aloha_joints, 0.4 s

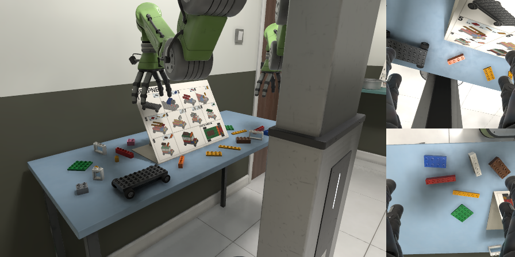R joints 54 -24 48 87 60 -147 -85, 277 -465 218, 0 1 -100, 0 100 1, 126, tips 18 -74 147, 18 74 147, -18 74 147, -18 -74 147. L joints -17 -17 45 91 106 164 -130, 411 93 250, 0 -1 -100, 29 -96 1, 126, tips 18 74 147, 18 -74 147, -18 -74 147, -18 74 147. Torso joints 845. Base. Camera -306 587 413, 69 -66 -31, -69 -72 0
[-0.298, -0.302, 0.779, 1.589, 1.851, 2.865, -2.278, 1.00, 0.018, 0.074, 0.147, 0.018, -0.074, 0.147, -0.018, -0.074, 0.147, -0.018, 0.074, 0.147, 0.942, -0.410, 0.846, 1.514, 1.041, -2.562, -1.477, 1.00, 0.018, -0.074, 0.147, 0.018, 0.074, 0.147, -0.018, 0.074, 0.147, -0.018, -0.074, 0.147, 0.845, 0.000, 0.000, 0.000]

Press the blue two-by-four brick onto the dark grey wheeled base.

[-0.076, -0.360, 0.742, 1.673, 1.863, 2.838, -2.210, 1.00, 0.018, 0.074, 0.147, 0.018, -0.074, 0.147, -0.018, -0.074, 0.147, -0.018, 0.074, 0.147, 1.021, -0.294, 0.803, 1.439, 1.018, -2.543, -1.573, 1.00, 0.018, -0.074, 0.147, 0.018, 0.074, 0.147, -0.018, 0.074, 0.147, -0.018, -0.074, 0.147, 0.845, 0.000, 0.000, 0.000]
